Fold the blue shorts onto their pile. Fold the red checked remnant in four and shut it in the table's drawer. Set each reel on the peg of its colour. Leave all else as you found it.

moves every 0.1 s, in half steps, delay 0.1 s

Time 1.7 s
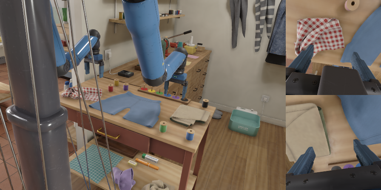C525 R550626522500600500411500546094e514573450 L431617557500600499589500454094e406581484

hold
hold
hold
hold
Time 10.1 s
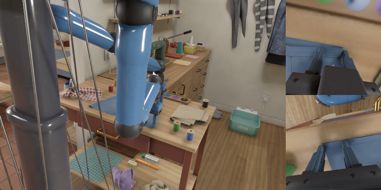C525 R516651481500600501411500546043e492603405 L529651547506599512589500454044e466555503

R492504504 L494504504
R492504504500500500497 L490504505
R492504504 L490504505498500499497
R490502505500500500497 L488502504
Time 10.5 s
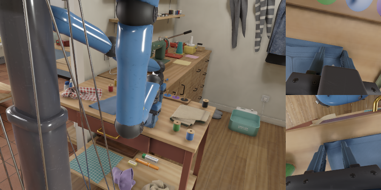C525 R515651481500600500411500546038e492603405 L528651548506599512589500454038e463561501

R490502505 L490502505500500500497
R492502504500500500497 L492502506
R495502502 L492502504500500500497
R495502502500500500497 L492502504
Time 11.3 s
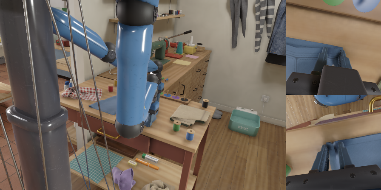C525 R512651482500600500412500547026e493603406 L526651549506599511588500453029e460565501

R500502500500500500490 L500502500500500500490
R500502500500500500490 L497502501500500500490
R500502500500500500492 L497504501500500500492
R497502501500500500493 L497502501500500500492
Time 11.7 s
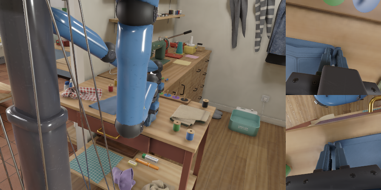C525 R512651482500600500412500547014e493603406 L526651549505599511588500453017e460566501

R496502501498500499495 L495502502500500500492
R497502501
R497504501500500500500 L497502503500500500494
L497504501
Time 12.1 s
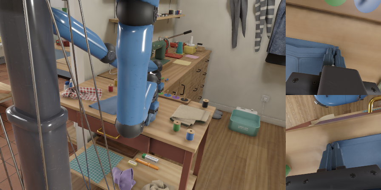C525 R512651483500600500412500547005e493603406 L525651549506599511588500453009e459567501

hold
R500502500500500500490
hold
R497500501 L497502501
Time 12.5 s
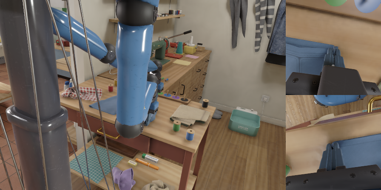C525 R512651483500600501412500547004e493603406 L525650549506599511588500453006e459567501

R492484504504500501500 L497494503
R489464507509500503500 L494482504501500498490
R484444509513500505500 L490470505
R478430509515500505500 L488462504503500499500
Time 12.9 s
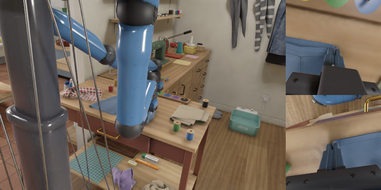C525 R510647484499600504412497547004e493603405 L524649550506599511588500453006e457570500

R473428511517500506500 L485460505
R471434515519502507500 L482464509
R465440521521502505500 L476468513501500498500
R455442526524502504500 L471470517500500494500
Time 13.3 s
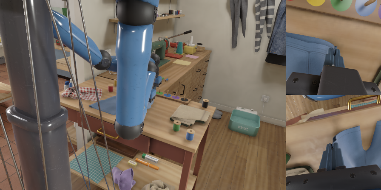C525 R505632486495598517412487546004e492603403 L521641551507599512588500453005e452575498

R444446533528504506500 L461474520497500490500
R435450534527506507500 L453474524496500488500
R433460533523504506500 L453480524496500486500
R437472533519502507500 L455486524497500484500
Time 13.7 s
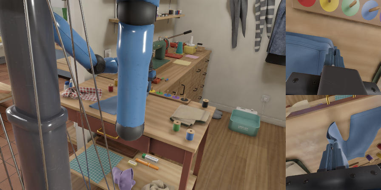C525 R493620493492593536414475546004e493603402 L513634556513598511588493453005e444581498

R444486531512502508500 L458496523495500485500
R449496529506500506500 L460506522495500485500
R454502528504500506500 L462514523495500485500
R456502527504500508500 L463518521492498487500
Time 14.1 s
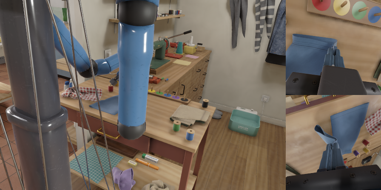C525 R480616500489589545416467544004e494603404 L503633560524597507587482454005e435586498

R461504526 L466518518492498487500
R463504525502500505500 L469520516494500487500
R467510522502498507500 L473524516494502487500
R469516521500498506500 L476530513491502488500
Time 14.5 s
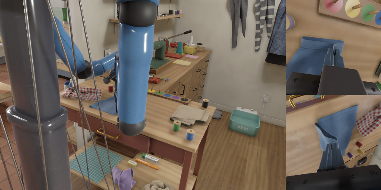C525 R471617506486587546418463544004e494603409 L496637565534594502585470455005e428589500

R469520521496498505500 L479532512491500490500
R472524520495496507500 L481532510493500491500
R478522515495496507500 L485528507494502492500
R485518512 L489522507494500494500
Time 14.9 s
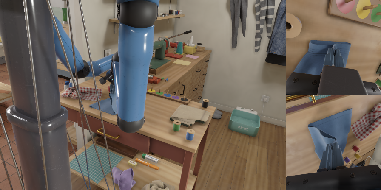C525 R465622511481588544419460543004e493603414 L491644567541591496581461457005e424589502

R491510507499500502500 L494512504
R497502501499500502500 L498504499
hold
hold
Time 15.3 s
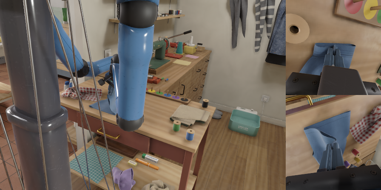C525 R463624513478588543419459543004e492603416 L489647568544590493580458458005e424588503

hold
hold
L499500502500502500521
L497500501
L497498503
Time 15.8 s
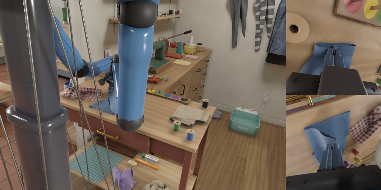C525 R463624513478588543419459543004e492603416 L489647568543590493580458457005e424588503

L495498502
L490500503
L487500506
L482498509501500503500
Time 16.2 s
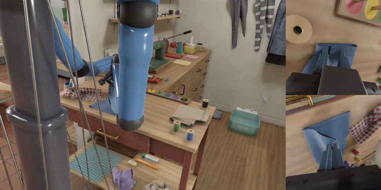C525 R463624512478588543419459543004e492603415 L488647569543590493580458457026e423588504

L480498510
L477500511501500503500
L474498512503500503500
L474498512502500505500
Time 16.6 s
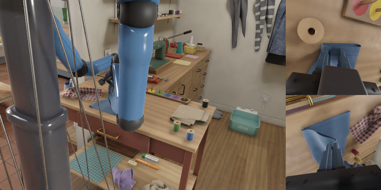C525 R463624512478588543419459543004e492603415 L484647571542590494581459457026e422588504

L477496511502500505500
L480486510504498506500
L481474506507498505500
L482458504509498505500
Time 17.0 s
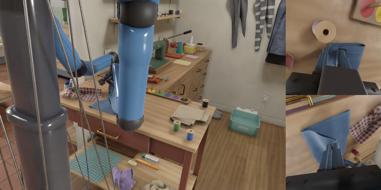C525 R463624513478588543419459543004e492603415 L478646574539592496582464456026e420589504

R498500499 L480446503510498508500
R496502501498500499500 L479444505512498508500
R490504503497500497500 L475448506512498508500
R485508505496498494500 L462454510511496510500
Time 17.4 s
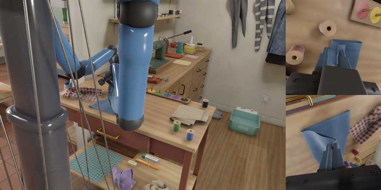C525 R462624513478588542419460543004e492603416 L474635575534594504585471455026e419591501

R478512507492498493500 L447460513512494513500
R474514508490498492500 L431464516514490514500
R472516507489498490500 L419464520515488516500
R472516507489498490500 L408466520515486516500
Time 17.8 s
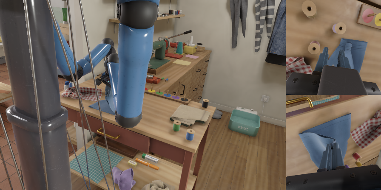C525 R458627514483591537417467544004e490603421 L463626577525596515589483457026e416593499

R473518510489498490500 L404470519514486515500
R473522510487498489500 L407476516512486513500
R474526508487498489500 L409484510509486510500
R474528508486500486500 L411490506505486504500
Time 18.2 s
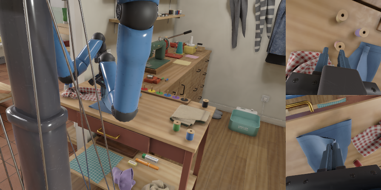C525 R451632516491596527413479545004e485600431 L440619582512595529594498467026e409595495

R474530508486500486500 L413494501501484503500
R476528508486500486500 L409498493501484503500
R481526506488498487500 L406498490500484500500
R483524505488498487500 L405498485500482500500
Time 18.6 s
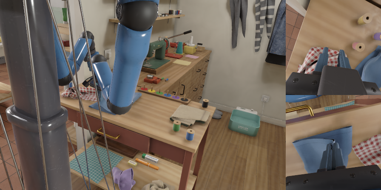C525 R446639518501599516412493547004e479597439 L420618581507595531598500478026e403597492

R486520504488500487500 L408496484500482500500
R490518505488502487500 L417498483500486500500
R490516503489500488500 L429498485499488502500
R493512502493500491500 L443500488497490501500
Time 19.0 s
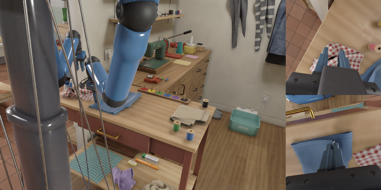C525 R443643519510599508412505547004e475594444 L403617578504595532599499489026e399598489

R497506501496500494500 L458498492498492499500
R500502500497500497500 L479498495
L494500498499498502500
hold
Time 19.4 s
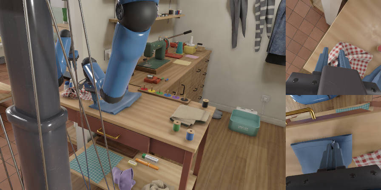C525 R442645519515599503412512546004e473592448 L393617577503595531600499495026e396599488

hold
hold
hold
R497502501501500503522
R497506501502500507500
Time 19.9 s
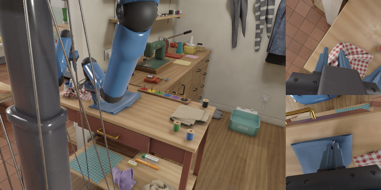C525 R442645519515599503412512546004e473592448 L393617577501595531600500495026e397599488

R497506503503500510500
R495506502504500512500
R490504505506500513500
R485502507506500513500
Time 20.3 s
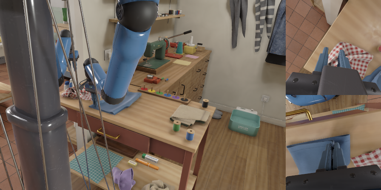C525 R441646520508600506412504547014e474593446 L393617577502595531600500495026e397599488

R480500510505500515500
R474502512507500515500
R474502514508500513500
R474500512506500513500
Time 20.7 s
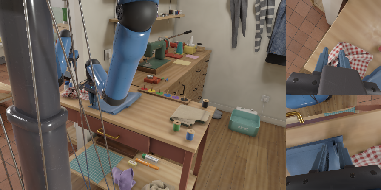C525 R437647522497599511412493547026e475594445 L393617577502595531600500495026e397599488

R479500512507500511500
R484498509506500508500
R492490510504504506500
R499476515505510504500
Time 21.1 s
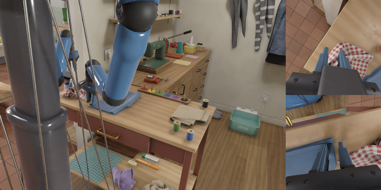C525 R432647525490598515413484546026e475594445 L393617577502595531600500495026e397599488

R506464519503516503500
R509456522501518503500
R508460520501518503500
R505468515501514503500
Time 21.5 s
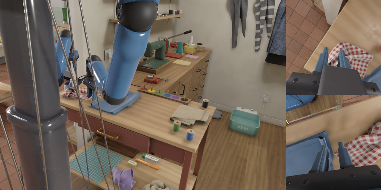C525 R433640529489598519418480554026e475593447 L393617577502595531600500495026e397599488

R504482508
R501494503500502500500
hold
hold
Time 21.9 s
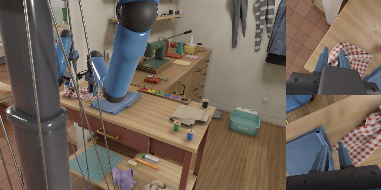C525 R434636531489597520423479560026e475592449 L393617577502595531600500495026e397599488

R511494506498508499524 L500496494503502499518
R522488514497514501500 L501492490503504499500
R533484520496520501500 L502488484503506499500
R541482523494526500500 L503486480504508499500
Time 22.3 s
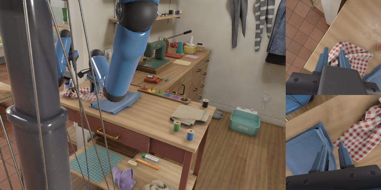C525 R437634533490598519427480565030e475592450 L393616575503595532600499493033e396599487

R544478526494530500500 L502488477504510499500
R549476528494532500500 L502486477504510499500
R551476529494534500500 L502484475504510499500
R553474531493534502500 L504482472504512499500
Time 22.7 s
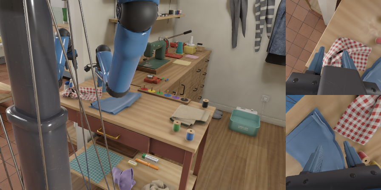C525 R448629539494599516444484581050e477589455 L394613570506593535599499486044e396600483

R553476531493536502500 L504482472504512499500
R551478531494536500500 L503484473504510499500
R546482527494532500500 L502484475504510499500
R540486525496530501500 L502484475504510499500
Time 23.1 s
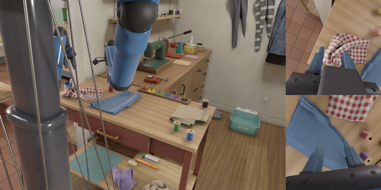C525 R459624546497599512468488594050e480585463 L395609564509592538597500477044e396601478

R537488522496530501500 L502486477504510499500
R535490521496530501500 L502488482504508499500
R535492521496532501500 L501492485503506499500
R535494521496532501500 L501494490501504498500
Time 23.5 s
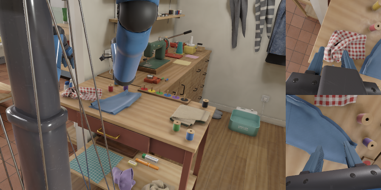C525 R467622551499600509491491599050e482581468 L395606560512591540596500471044e396602474

R535492521496532501500
R532492522496532501500
R533494520496532501500
R531494520496530501500
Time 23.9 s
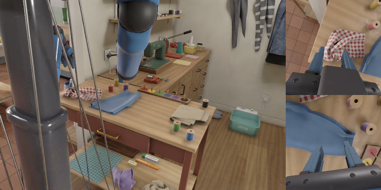C525 R475621555500600505516495599050e485576474 L395606559513591540595500470044e396602473

R530494517496528501500
R526494516496526501500
R522494514498522499500
R519496513498520499500
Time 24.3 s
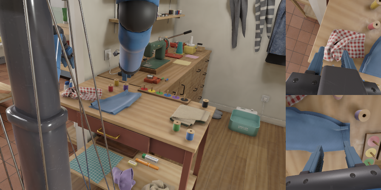C525 R481620559500600501537499593050e487571479 L395606559513591540595500470044e396602473

R514496509498516499500
R511498506498510499500
R506498502500506500500
R502498501
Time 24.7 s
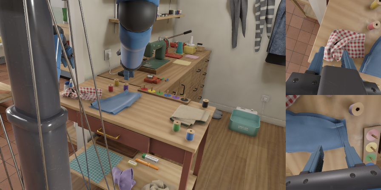C525 R484619561501600500546500589050e489568482 L395606559513591540595500470044e396602473

hold
hold
R500500500
R500508500e500506500 L501508498e501508498
R500522500e500522500 L501522498e501524498
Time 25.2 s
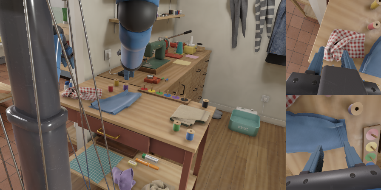C525 R484619561500600500547499589050e489568482 L395606559513591540595500470044e396602473

R500538500e500536500 L500538500e501538498
R500548500e500542500 L500548500e500542494
R500550500e500540500 L500550500e501542492
R500544500e500540500 L498542499e501540496
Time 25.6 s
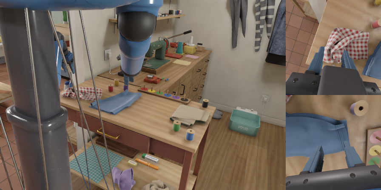C525 R484629561500600500546500589050e489575481 L395615559513591540595500470044e396609472

R500538500e500540500 L498538499e500540500
R500536500e500540500 L500536500e500540500
R500538500e500540500 L501538498e501540498
R500536500e500540500 L501536498e500540500
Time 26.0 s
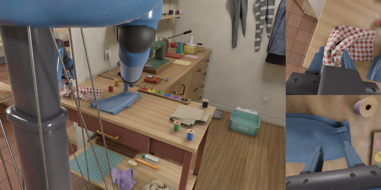C525 R484638561500600500546499589050e489584481 L395624559513590540595500470044e396618472

R501526498e499540502 L500528500e499540508
Re499524502 Le499524508
R500502500
hold
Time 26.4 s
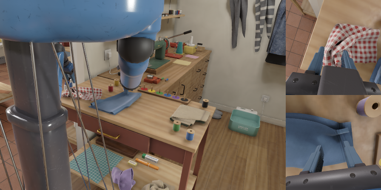C525 R484642561500600500546499589050e489591481 L395629559513590540595500470044e396625473

hold
hold
R506502506497500503500
R512504513492500504500
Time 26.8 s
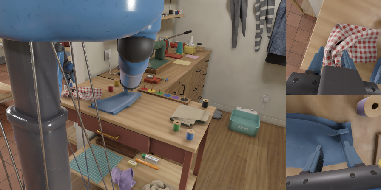C525 R484642561500600500546500589050e489591482 L395629559513591540595500470044e396625473

R517504517492500504500
R521506518492500504500
R519506517492500504500
R514506514494500504500
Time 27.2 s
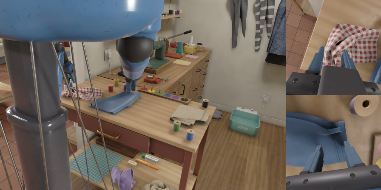C525 R488644566497600493546508588050e492578490 L395629559513591540595500470044e396625473

R508514507
R505520504
R501524503
R502520501
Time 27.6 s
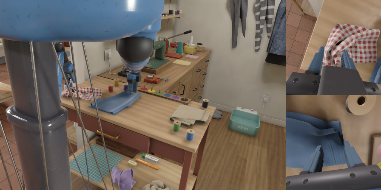C525 R490648567496600492546509588050e493570494 L395629559513591540595500470044e396625473

R501516498e500466513
R501510498e499462515
R501504498
R501506498
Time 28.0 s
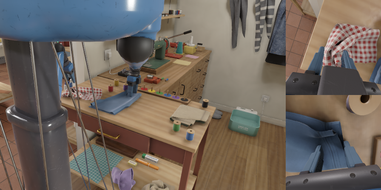C525 R490651566496600492546509588050e493564496 L395629559513591540595500470044e396625473

Re499516496
R499504497
hold
hold
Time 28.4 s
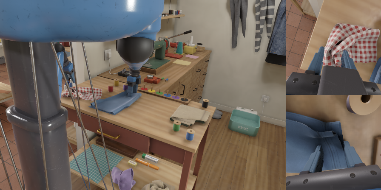C525 R490651566496600492546509588050e493565496 L395629559513591540595500470044e396625473

R499504497500500500497
hold
R499504496497500501500
R498504495e500510494
R498504495e499506497
R496504494497500501497e501496498
R496504492e499510496
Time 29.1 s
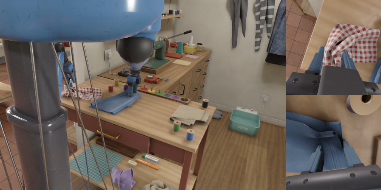C525 R490651566496600492546509588047e493566495 L395629559513591540595500470044e396625473

R496504492497500501497e499524491
R496504492497500501500e499512496
R496504492497500501497e499498504
R496504492497500501500e499500502
